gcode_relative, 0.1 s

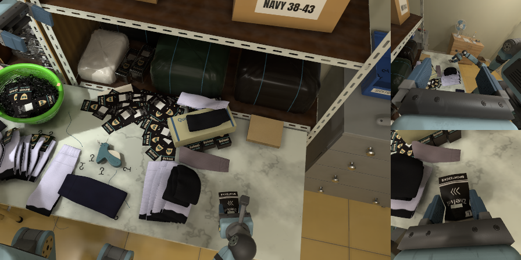R 391 -549 106, 72 19 -67, 26 -97 0, 54. L 609 31 537, -21 -98 -7, -97 20 12, 94. Camera 110 -441 1170, 45 5 -89, 20 -98 4

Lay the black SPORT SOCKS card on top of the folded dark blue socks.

T1 G91 G1 X-0.8 Y10.2 Z13.0 A0.0 B0.0 C1.5 S53.9
